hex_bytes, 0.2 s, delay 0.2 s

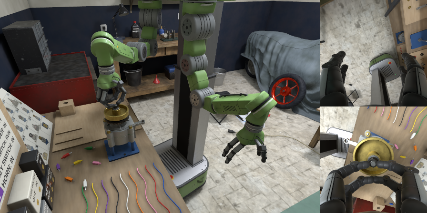R -208 408 682, 0 100 0, -66 0 -75, 13, tips 19 -15 131, 18 14 131, -18 5 127, -18 -6 127. L 340 575 536, 0 100 0, -100 0 -3, 126, tips 18 74 147, 18 -74 147, -18 -74 147, -18 74 147. Base. Camera 645, 0 52 85, 100 1 0

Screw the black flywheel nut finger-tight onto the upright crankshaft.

800800800800800800E2980177B8408008E8886800867834800796840800800800800800800000800800800800800800800800800800800800800800800
